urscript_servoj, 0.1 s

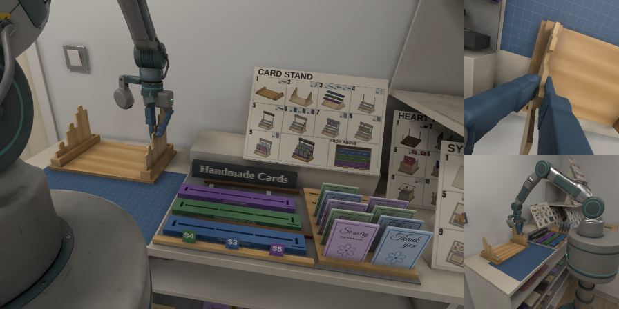R joints 16 50 89 0 41 6, 621 -169 126, 0 0 -100, 37 93 0, 5. Torso joints 359. Base. Camera -216 -193 478, 86 -25 -45, -24 -97 8
servoj([0.2792, 0.8738, 1.5586, -0.0013, 0.7077, 0.0989])
rq_move(241)
set_torso([0.359])
set_base([0.000, 0.000, 0.0000])

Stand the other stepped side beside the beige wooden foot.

servoj([0.2783, 0.8785, 1.5569, -0.0014, 0.7041, 0.0999])
rq_move(255)
